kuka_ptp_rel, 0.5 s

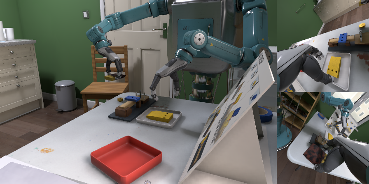R joints 74 50 -80 84 109 -61 -67, 499 -216 852, 0 0 -100, 2 100 0, 51, tips 15 13 125, 22 78 125, 4 79 125. L joints 38 20 -33 99 27 -76 11, 546 125 839, 0 0 -100, -91 42 0, 74, tips 15 -2 124, 21 -91 125, 4 -91 125. Torso joints 291. Base. Camera 1188 586 1098, -70 -65 -30, -68 73 -2

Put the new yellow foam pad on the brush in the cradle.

R: PTP_REL {A1 -1.24, A2 7.07, A3 1.18, A4 -4.50, A5 4.85, A6 -0.61, A7 -5.77}
R: GRIP(36.3)
L: PTP_REL {A1 -0.07, A2 -0.02, A3 -0.02, A4 -0.19, A5 -0.01, A6 0.19, A7 -0.07}
L: GRIP(73.8)
SET_torso({t1 0.9})
